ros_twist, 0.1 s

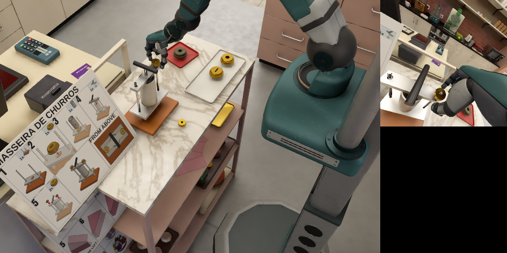R 589 2 213, 0 16 -99, 97 -25 -4, 27, tips 15 18 124, 15 76 126, 6 44 74. Base. Camera -27 812 1135, 32 -53 -78, -86 -51 0

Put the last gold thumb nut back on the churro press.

twist: {linear: {x: -0.003, y: 0.008, z: 0.000}, angular: {x: -0.32, y: 0.04, z: 0.54}}
gripper: {position: 0.026}
thumb: {thumb_x: 0.000, thumb_y: 0.000, thumb_z: 0.000}
index: {index_x: 0.000, index_y: 0.000, index_z: 0.000}
middle: {middle_x: 0.000, middle_y: 0.000, middle_z: 0.000}
cmd_vel: {linear: {x: 0.000, y: 0.000}, angular: {z: 0.00}}
